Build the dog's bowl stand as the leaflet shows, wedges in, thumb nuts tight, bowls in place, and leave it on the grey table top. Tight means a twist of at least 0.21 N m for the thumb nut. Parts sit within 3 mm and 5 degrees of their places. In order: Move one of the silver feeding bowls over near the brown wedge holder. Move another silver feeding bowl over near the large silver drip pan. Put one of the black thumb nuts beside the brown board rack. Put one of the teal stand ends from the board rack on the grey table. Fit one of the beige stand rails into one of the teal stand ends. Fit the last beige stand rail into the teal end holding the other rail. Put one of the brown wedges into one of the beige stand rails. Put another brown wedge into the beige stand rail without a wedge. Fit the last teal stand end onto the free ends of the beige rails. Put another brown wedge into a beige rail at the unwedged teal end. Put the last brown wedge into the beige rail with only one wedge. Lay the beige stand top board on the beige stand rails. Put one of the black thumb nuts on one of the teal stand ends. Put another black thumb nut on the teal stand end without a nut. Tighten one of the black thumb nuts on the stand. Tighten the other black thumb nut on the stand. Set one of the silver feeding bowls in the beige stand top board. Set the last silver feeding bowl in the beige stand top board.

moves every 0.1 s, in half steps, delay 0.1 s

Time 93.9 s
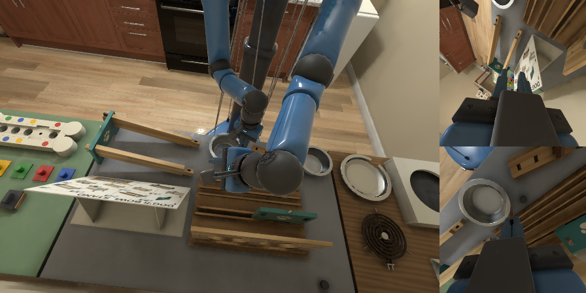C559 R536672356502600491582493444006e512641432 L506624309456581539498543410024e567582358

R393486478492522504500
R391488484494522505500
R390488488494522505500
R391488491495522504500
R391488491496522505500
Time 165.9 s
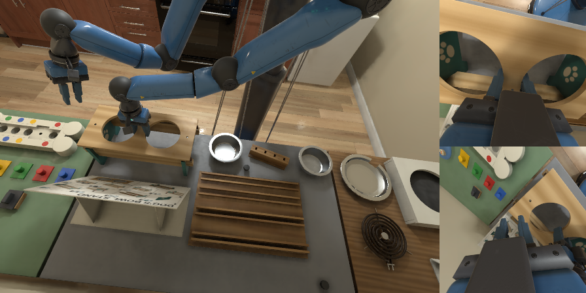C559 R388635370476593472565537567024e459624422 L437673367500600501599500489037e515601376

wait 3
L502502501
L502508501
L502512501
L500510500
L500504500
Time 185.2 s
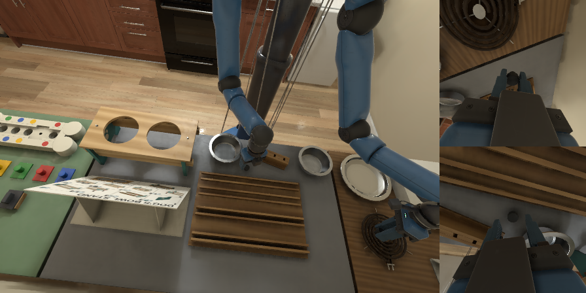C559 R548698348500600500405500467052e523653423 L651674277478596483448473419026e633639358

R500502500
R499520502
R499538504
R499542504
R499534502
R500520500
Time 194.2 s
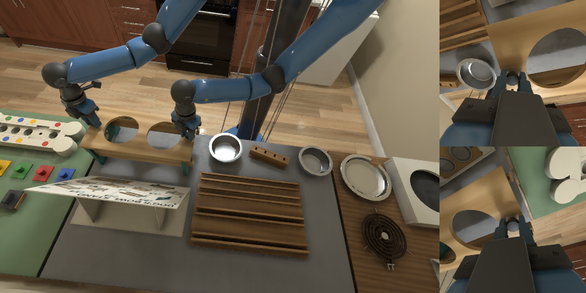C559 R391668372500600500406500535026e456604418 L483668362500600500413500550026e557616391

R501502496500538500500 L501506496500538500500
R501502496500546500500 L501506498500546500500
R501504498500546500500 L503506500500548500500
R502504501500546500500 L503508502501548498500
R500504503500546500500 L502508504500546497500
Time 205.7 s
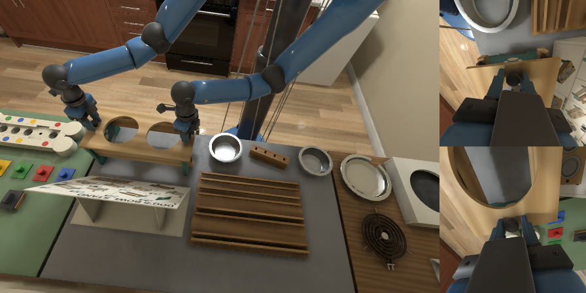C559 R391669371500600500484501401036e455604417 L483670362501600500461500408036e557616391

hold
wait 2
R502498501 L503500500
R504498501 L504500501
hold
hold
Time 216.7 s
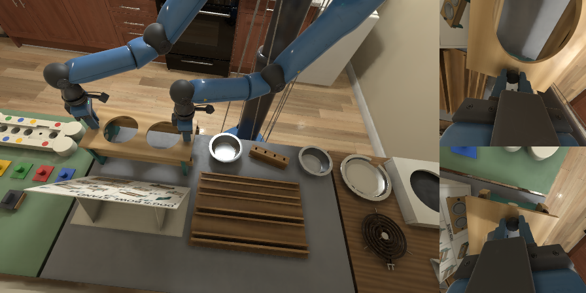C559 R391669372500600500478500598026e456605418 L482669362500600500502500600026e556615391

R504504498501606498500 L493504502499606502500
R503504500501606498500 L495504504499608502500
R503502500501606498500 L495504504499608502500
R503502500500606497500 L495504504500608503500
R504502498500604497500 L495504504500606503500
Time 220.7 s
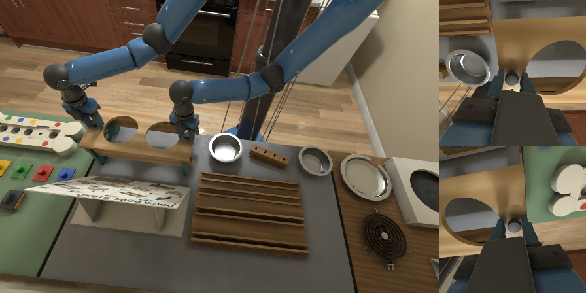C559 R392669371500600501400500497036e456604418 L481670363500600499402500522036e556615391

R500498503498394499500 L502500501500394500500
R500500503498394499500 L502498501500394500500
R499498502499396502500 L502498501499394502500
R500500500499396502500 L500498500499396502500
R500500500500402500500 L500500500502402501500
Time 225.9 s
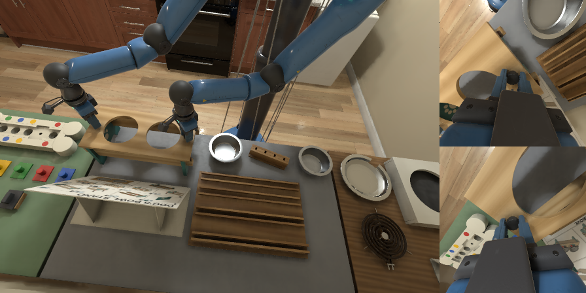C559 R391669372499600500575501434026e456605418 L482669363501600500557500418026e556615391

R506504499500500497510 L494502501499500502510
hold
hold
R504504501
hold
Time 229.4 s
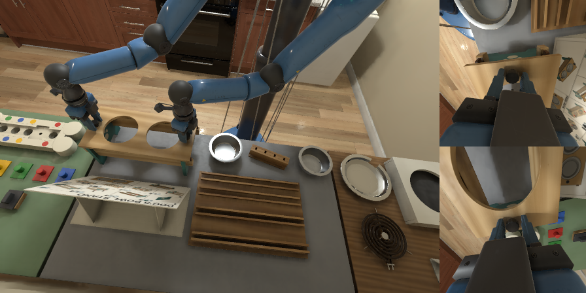C559 R392669372500600500485500401036e456605418 L481670363500600500461500408036e555615391

L502498501
hold
hold
R498496503 L503498500
R495494504500500500464 L506498499500500500464
L504498498
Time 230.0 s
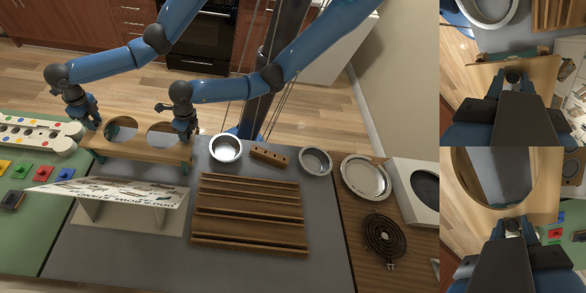C559 R391669372500600500485500401036e456605418 L481669363500600500461500408036e556615391

R500498503
hold
hold
hold
R500500500500508500500 L500500500499506502500
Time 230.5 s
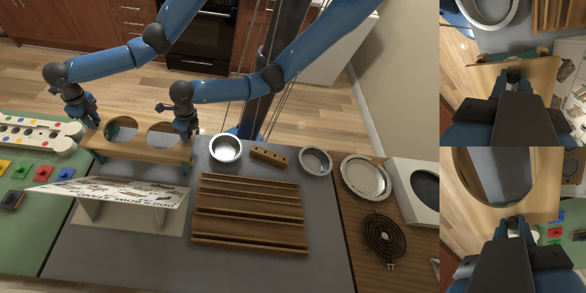C559 R391669372500600500485500401026e456605418 L482669363501600500461500408026e556615391

R502500501500546500500 L500502500500544500500
R502502501500584500500 L499504502500586500500
R502504501501602498500 L497504500500602500500
R503504500501606498500 L497506500500606500500
R503506500501606498500 L497506500499606502500
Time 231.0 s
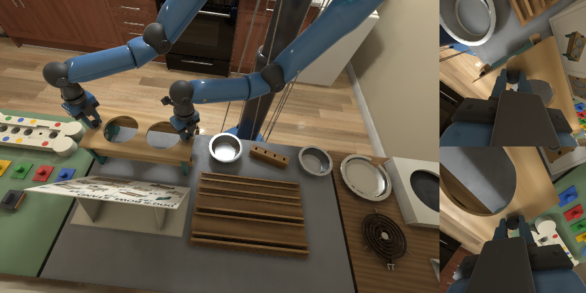C559 R391669372500600499436500423026e456605418 L482669363501600500420500441026e556615391

R503506500501606498500 L497506500499606502500
R501506498501606498500 L497506500502606501500
R501506498500604497500 L496506499502606501500
R501506498500604497500 L494506501500608500500
R501506498500606497500 L496506502500608500500
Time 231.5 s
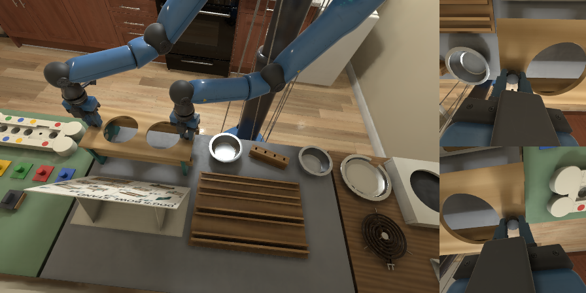C559 R391669373499600499401500514026e456605419 L482669363500600500407500537026e556615391

R501506498500606497500 L497506500502606501500
R501504498500606497500 L497506500502606501500
R500506497500606497500 L497506500502606501500
R500506497500606497500 L499506502500606500500
R498506499498606499500 L499506502500606500500
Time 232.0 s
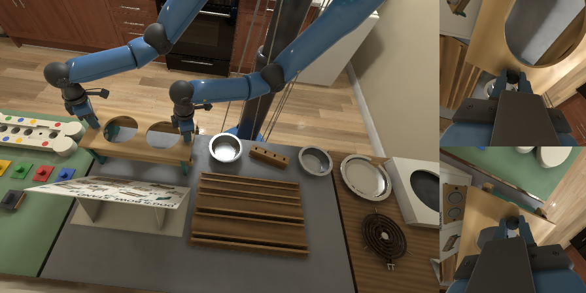C559 R391669372500600500451500587026e456605418 L482669362500600500472500596026e556615391

R498504499498604499500 L499506502500606500500
R499504502498606499500 L497506500500606500500
R499504502498606499500 L497506500500608500500
R499504502498606499500 L499506502499608502500
R499504502500606500500 L499506502499606502500
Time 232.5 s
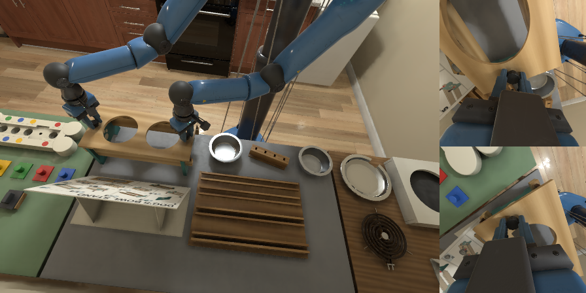C559 R391669372500600500556500583026e456605418 L481669362500600501574499567026e555615391

R500504503500606500500 L499508502499606502500
R500504503500606500500 L499508502499606502500
R500504503501606498500 L499508502499606502500
R502504501501606498500 L498508503500606500500
R503504502501606498500 L498506503500606500500
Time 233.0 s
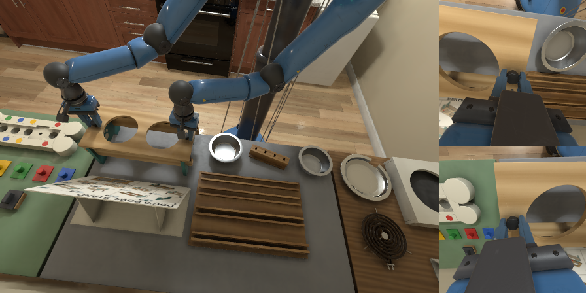C559 R391669372500600499600500496026e456605418 L481669362500600500596500473026e555615391

R503504502501598498500 L498506503500600500500
R504504501501560498500 L499506502500562500500
R504504501501520498500 L500506503500522500500
hold
hold
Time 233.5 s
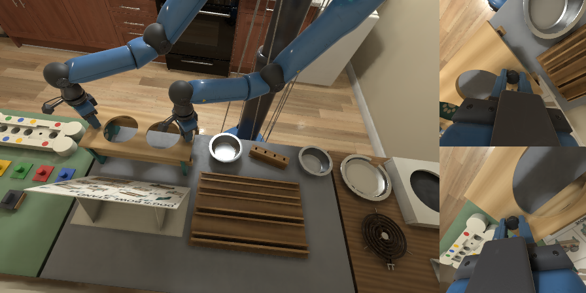C559 R391669372499600500575500434026e456605418 L481669362500600500557500418026e556615391

R504504501500500497515 L498506503500500500515
R504504501500500497510 L498506503500500500510
hold
R500500500500498500500 L500506503
hold
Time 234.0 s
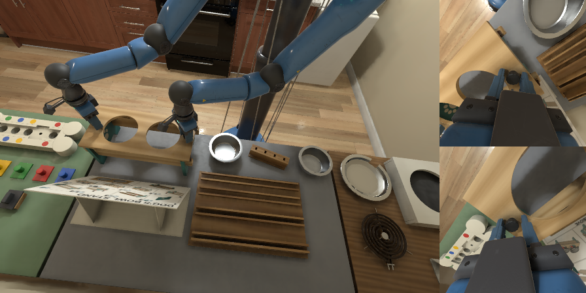C559 R391669373500600500575500434036e456605419 L481670363500600500557500418034e555615391

R500498500
R502498501500492500500 L500500500500492500500
R500498500500456500500 L502498501500454500500
R500500500500416500500 L502498501500414500500
R500500500500398500500 L500498500500398500500
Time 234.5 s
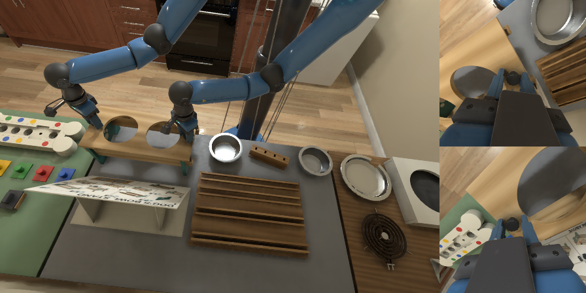C559 R391669373500600500589500454036e456605419 L481670363500600500575500434036e556615391

R500500500500394500500 L500498500500396500500
R500500500500394500500 L500498500500394500500
R502500501500394500500 L500500500500394500500
R502500501500394500500 L500500500500394500500
R500498500500394500500 L503500500500394500500
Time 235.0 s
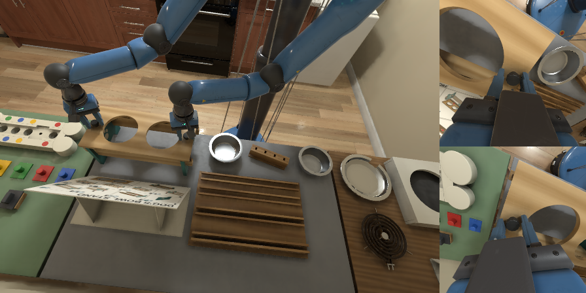C559 R391669373500600500586500551036e456605419 L481670363500600500596500529036e555615391

R500498500500396500500 L503500500500394500500
R500500500500396500500 L502500501500394500500
R500500500500394500500 L500500500500396500500
R503498500498394499500 L500500500500394500500
R503498500498394499500 L500498500500394500500
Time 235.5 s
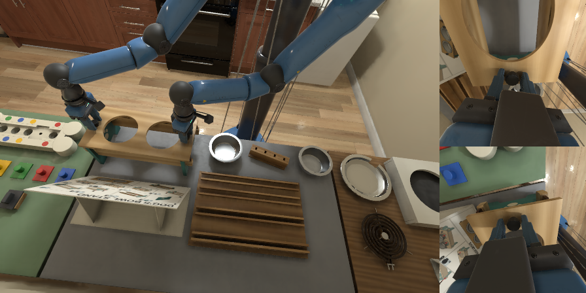C559 R391669372500600500502500600036e456605418 L481670363500600500526500596036e556615391

R502500501499394502500 L502500501500394500500
R499500502499394502500 L502500501500394500500
R500500500500394500500 L500500500500394500500
R500498500502396501500 L500498500500396500500
R502500501502396501500 L500498500500394500500
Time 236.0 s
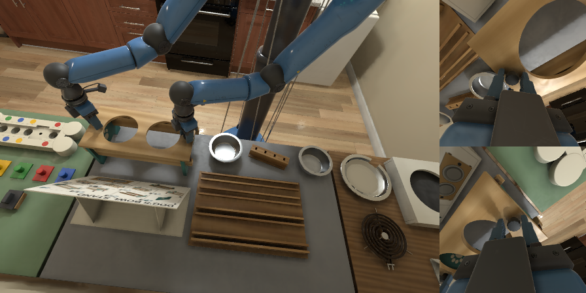C559 R391669372501600499416501555036e456605419 L481670363500600500432500573036e556615391

R502500501500394500500 L500500500500394500500
R500500500500394500500 L500500500500394500500
R499500502500394500500 L500498500500394500500
R502500501500394500500 L500498500500396500500
R502498501499394502500 L500500500500396500500
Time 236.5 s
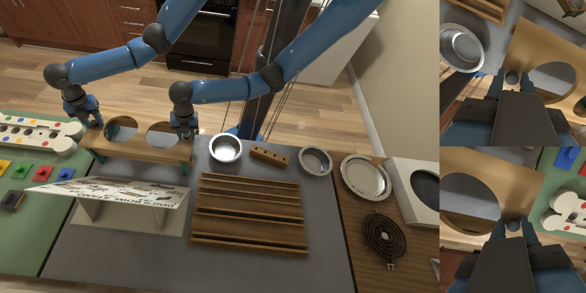C559 R391669372501600500409501458036e456605418 L481670363500600500402500481036e556615391

R502498501499394502500 L500502500499394502500
R499498502500396500500 L500500500499394502500
R499498502500402500500 L502498501500402500500
R500498500500440500500 L502498501500438500500
R502500501500480500500
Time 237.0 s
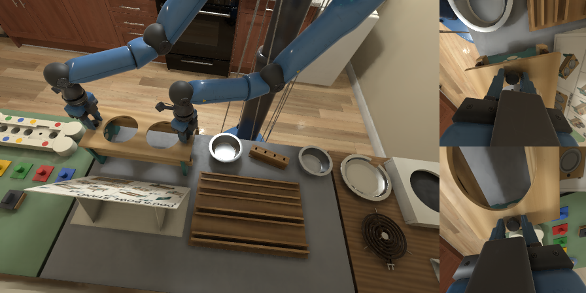C559 R391669373500600500481500402036e456605419 L481670363500600500458500409036e556615391

R500500500
hold
hold
R497498500 L500498500
R494496501500500500464 L501496498500500500464
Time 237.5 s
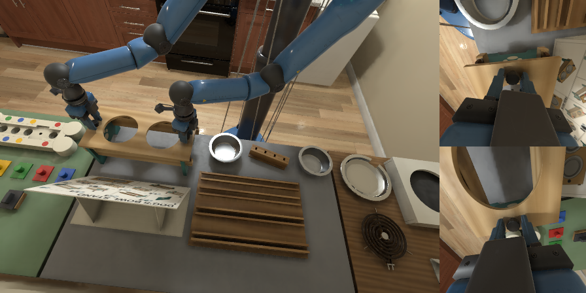C559 R391669373500600500484500401036e456605419 L481670363500600500461500408036e556615391

hold
L500498500
hold
hold
hold
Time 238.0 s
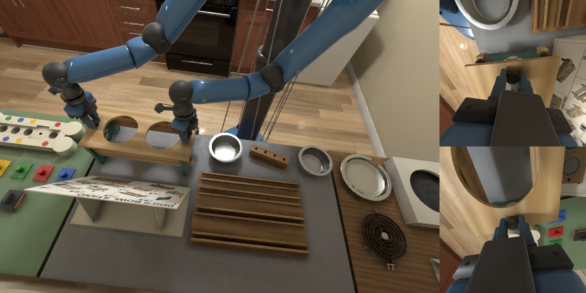C559 R390669373500600500484500401026e456604418 L481669362500600500461500408026e556615391

R502500501500504500500 L500500500500506500500
R502500501500528500500 L500500500500542500500
R502502501500554500500 L500502500500580500500
R502504501500564500500 L500504500500594500500
R503506500500564500500 L500504500500598500500
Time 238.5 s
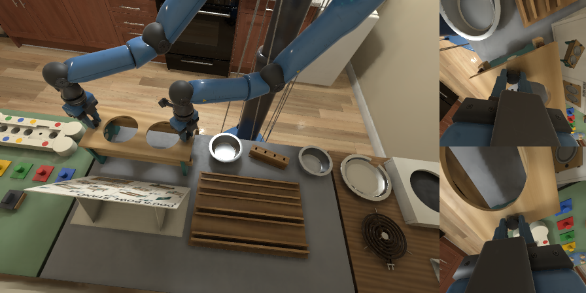C559 R390669373500600500458500409026e456605419 L481669363500600500428500431026e556615391

R501506498500564500500 L500506500500598500500
R501506498500566500500 L500506500500598500500
R500506497500566500500 L498506499500598500500
R500506497500564500500 L497508500500600500500
R500506497500564500500 L497506500500600500500
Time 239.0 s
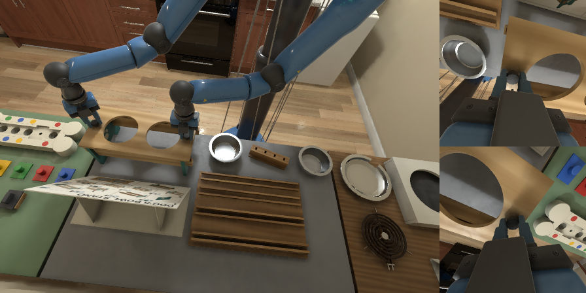C559 R391669373500600500413500451026e456605419 L482669363500600499401500517026e556615391

R498506496498566499500 L497506500500600500500
R496506495498566499500 L496506499501600498500
R495506496500566500500 L497506500500600497500
R496506495500564500500 L497506500500600500500
R496506495500564500500 L496506499500600500500
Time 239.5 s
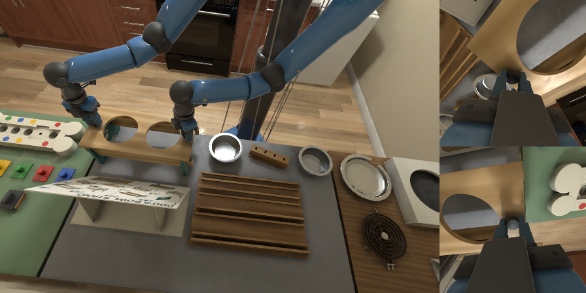C559 R391669373500600500401500512026e456604418 L482670363500600499455501589027e556615391

R496506495500566500500 L496506499500602500500
R495506496499562502500 L497504500501594498500
R495506496499538502500 L497504500501560498500
hold
hold
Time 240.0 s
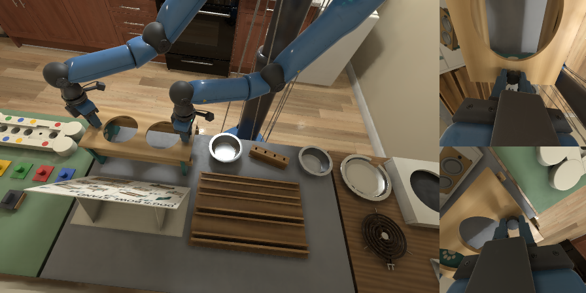C559 R391669373501600500417500556026e456604418 L482670362500600500526500597026e556615391

hold
R497506498499540502500 L497504500500544500500
R497506498500580500500 L499504502500586500500
R497506498502594501500 L500504500500600500500
R497506498502594501500 L499504502501592498500
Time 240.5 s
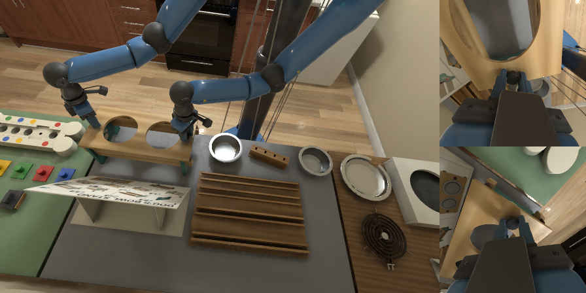C559 R391669373501600500445500584026e456604418 L482670362499600499562501579027e556615391

R497506498499594502500 L499502502501558498500
R497504498499588502500 L499502502500522500500
R496504499500556500500 L499502502500506500500
hold
hold
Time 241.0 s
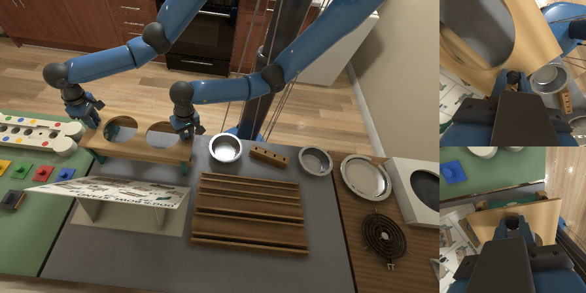C559 R391669373501600500511500599026e456604418 L481670362500600500585501553026e556615391

hold
R496504499499540502500 L499502502500542500500
R496504499499580502500 L499504502500584500500
R496504499500594500500 L499502502501598498500
R497504498500596500500 L497502500500594497500
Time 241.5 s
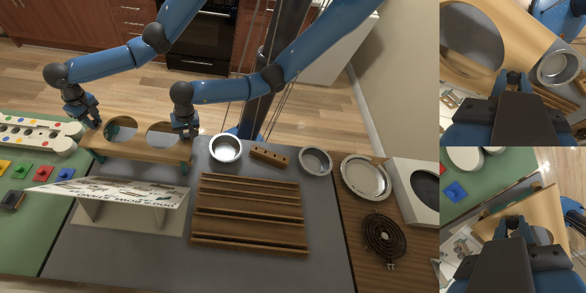C559 R391669372501600500548500588026e456604418 L481670362499600500599501516027e556615391

R496504499502596501500 L498502499500560500500
R497504500502590501500
R498504499500556500500
R498504499500520500500 L498502499500502500500
hold
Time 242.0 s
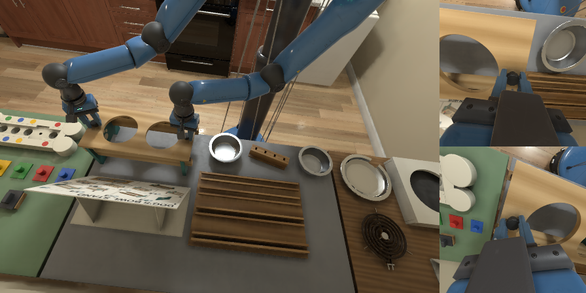C559 R391669372501600500593499537027e455604418 L481670363500600500598500481026e556615391

hold
R498504499500542500500 L498502499500544500500
R498504499500584500500 L498502499500586500500
R500504500500596500500 L500502500500600500500
R500504500500596500500 L500502500500592500500
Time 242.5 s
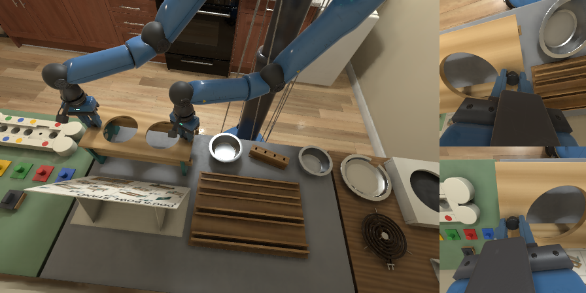C559 R390669372501600500600499499027e455603418 L481670362500600500582500443027e556615391

R502502501500596500500 L500502500500558500500
R503502502500590500515 L499500502500522500515
R504502501500558500514 L499500502500506500514
hold
hold
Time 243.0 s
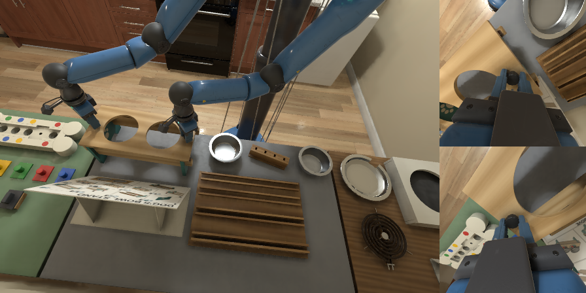C559 R390669373499600500576501435026e455604418 L481670362501600500558500419027e556615391

hold
hold
R500498500500494500500 L500500500499496502500
R500498500500458500500 L502498501500482500500
R500496500500418500500 L503496500500468500500
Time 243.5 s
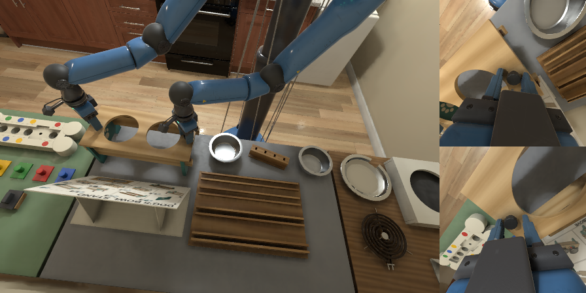C559 R391670372500600500579500439041e456604418 L481670362500600500560500420040e556615391

R500496500500400500500 L501496498500460500500
R500496500500398500500 L502498501500458500500
R500496500500398500500 L502498501500458500500
R500498500500398500500 L500498500500458500500
R502500501500398500500 L500498500500460500500
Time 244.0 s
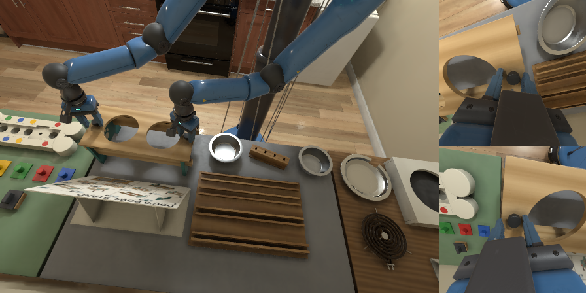C559 R390669372500600500596500529041e456604418 L481670362500600500586500449040e556615391

R502500501500398500500 L502500501500460500500
R503500500500398500500 L502500501500458500500
R501500498501398498500 L500498500500458500500
R500500500500398500500 L500498500500460500500
R498500499500398500500 L500502500500460500500
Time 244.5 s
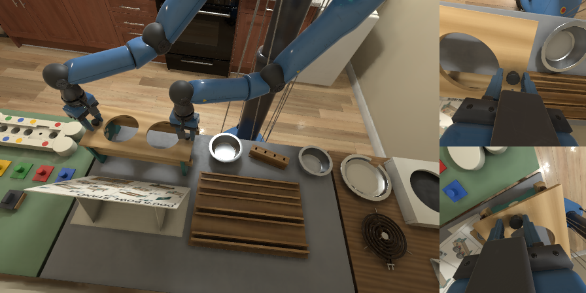C559 R391669372500600500538500592041e456604418 L481669362500600500598500482040e556615391

R497500500500398500500 L500502500500460500500
R497500500500398500500 L500502500500460500500
R500500500500398500500 L500500500500460500500
R502498501500398500500 L501500498500458500500
R502498501500398500500 L501498498500458500500
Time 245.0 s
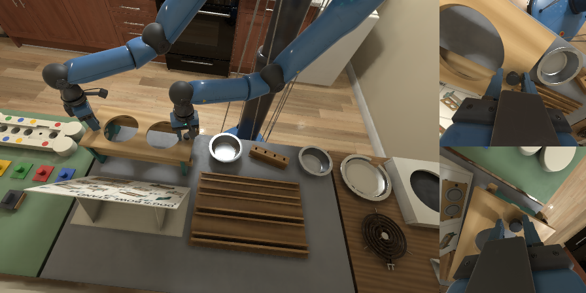C559 R390669372500600500437500577041e456604418 L481670362500600500597500525040e556615391

R502498501500398500500 L502498501500460500500
R502498501500398500500 L502498501500460500500
R500500500500398500500 L500500500500460500500
R500500500500398500500 L500500500500458500500
R500500500500398500500 L500500500500458500500
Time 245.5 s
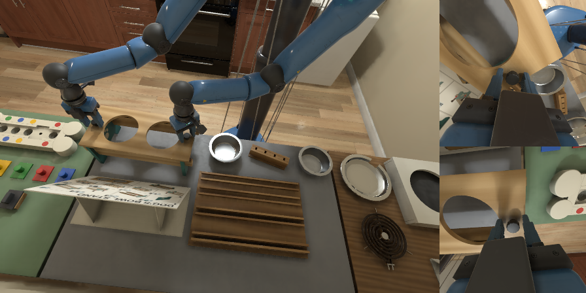C559 R391669372500600500400500491041e456605418 L481670362500600500579500561040e556615391

R500500500500398500500 L500498500500460500500
R500500500500398500500 L502498501500460500500
R500498500500398500500 L502498501500460500500
R500498500500398500500 L502500501500460500500
R500498500499398502500 L500500500500458500500
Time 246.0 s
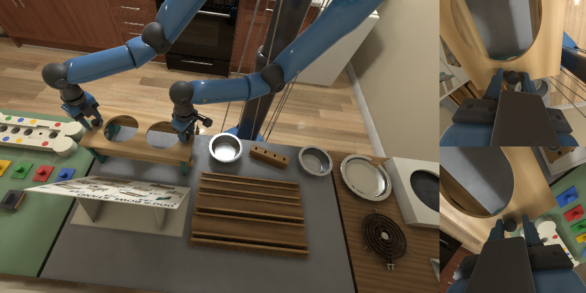C559 R391669372501600500444500417041e455604418 L482670362500600500553500585040e556615391

R500498500499404502500 L500500500500462500500
R500500500500442500500 L500498500500478500500
R500500500500480500500 L500500500500492500500
L500500500
hold
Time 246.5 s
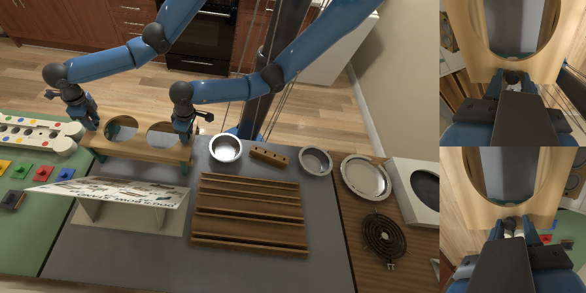C559 R391669372500600500507500400041e456604418 L482670362500600500528500596040e556615391

R502494501500502500527 L500494500
R503472500 L502472497
R510450497 L509448489502500501500
R536440490500502500500 L524444468505496504500
R563440483499504502500 L542452449511494506500
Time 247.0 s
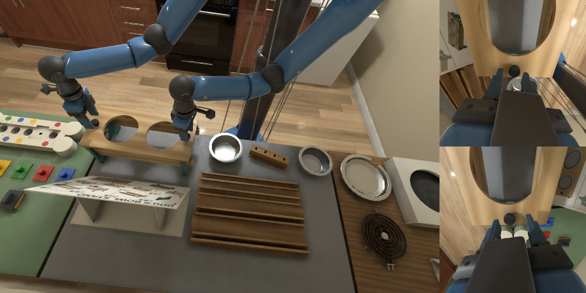C559 R392661371500600500505500400062e457605418 L483662360499600501528499596040e556615390

R585454472496506502500 L555470436512492507500
R594472464496508502500 L561490428511490509500
R596488458496508502500 L563506428511490509500
R592498453494506501500 L565512429511488509500
R592506453494506501500 L566516427511488509500
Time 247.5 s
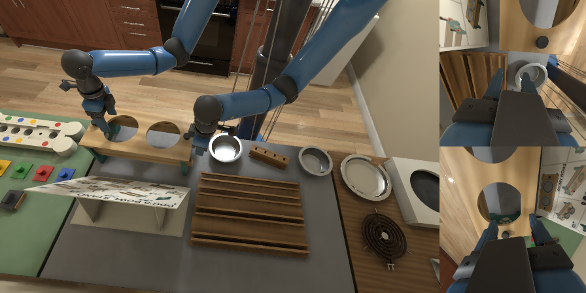C559 R413652364497600496500496400068e471616419 L497657344492599510521492597040e565618382

R594508457494508501500 L566516425511490509500
R599510460494508501500 L567516426511490509500
R602508460494506501500 L565514432508488509500
R602508463496506499500 L554512440507490508500
R601508467496506499500 L538510454505494506500
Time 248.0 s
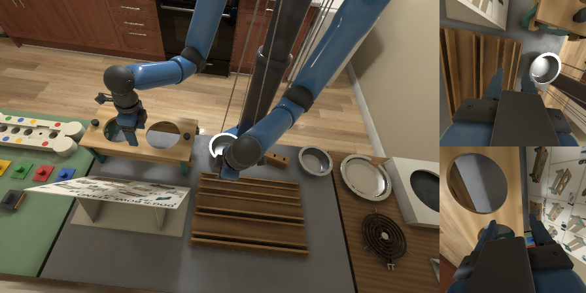C559 R443655350495599491493490401068e485623419 L516662322481596520511482598040e576620372

R606508471498506499500 L520504475
R609508473500506497500 L506500492500498500500
R610510479500506497500
R608514488500506497500
R604516500502506497500
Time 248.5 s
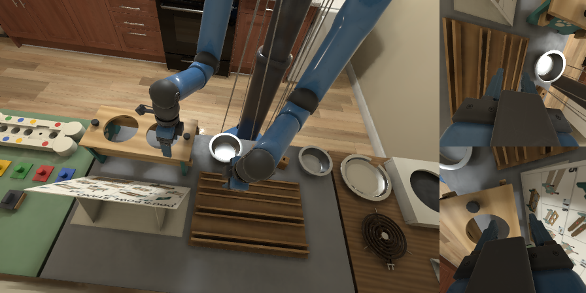C559 R473657343495599490487489401068e498626420 L520663317478595521509481598040e579619369

R601522510502506497500
R596532523502504497500
R590542537505504496500
R583550544505506496500
R576556549505504496500
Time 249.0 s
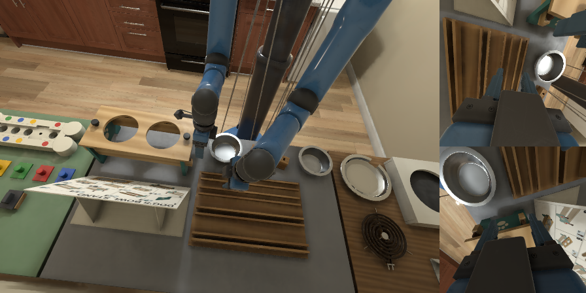C559 R500666349497600494481493402068e508630427 L520663317478595521509481598040e579619369

R571562555505504496500
R567566557505504496500
R566568559505502496500
R563566556504502495500
R549556545502504497500
